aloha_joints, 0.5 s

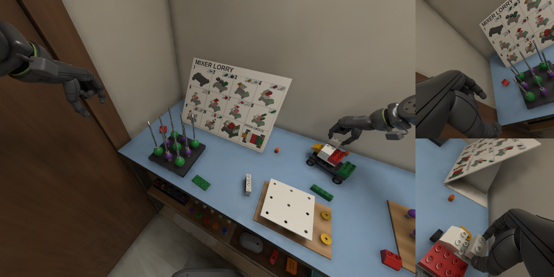R joints 97 78 -103 79 119 -56 -47, 524 -462 114, 0 0 -100, 79 61 0, 16, tips 12 19 104, 13 58 105, 5 38 53, -9 36 47, -18 35 43. L joints 125 73 -94 121 90 -81 40, 451 269 307, -1 1 -100, -98 17 1, 28, tips 12 -11 104, 12 -68 105, 5 -36 62, -8 -33 55, -18 -32 50. Torso joints 632. Base. Head 0 46. Camera 133 -1 524, 70 0 -72, 0 -100 0
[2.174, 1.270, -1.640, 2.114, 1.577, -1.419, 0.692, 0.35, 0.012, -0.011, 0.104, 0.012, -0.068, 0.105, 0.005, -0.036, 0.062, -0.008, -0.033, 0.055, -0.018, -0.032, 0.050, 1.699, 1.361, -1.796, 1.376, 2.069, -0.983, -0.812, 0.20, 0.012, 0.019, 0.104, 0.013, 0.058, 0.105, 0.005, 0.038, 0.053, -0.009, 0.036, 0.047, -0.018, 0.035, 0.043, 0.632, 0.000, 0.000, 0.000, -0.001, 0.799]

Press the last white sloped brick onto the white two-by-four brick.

[2.174, 1.270, -1.640, 2.114, 1.577, -1.418, 0.692, 0.35, 0.012, -0.011, 0.104, 0.013, -0.068, 0.105, 0.005, -0.036, 0.062, -0.009, -0.033, 0.055, -0.018, -0.032, 0.049, 1.678, 1.383, -1.805, 1.423, 2.062, -0.940, -0.769, 0.01, 0.013, 0.036, 0.099, 0.015, 0.041, 0.100, 0.005, 0.038, 0.053, -0.009, 0.035, 0.047, -0.018, 0.035, 0.043, 0.632, 0.000, 0.000, 0.000, -0.002, 0.799]
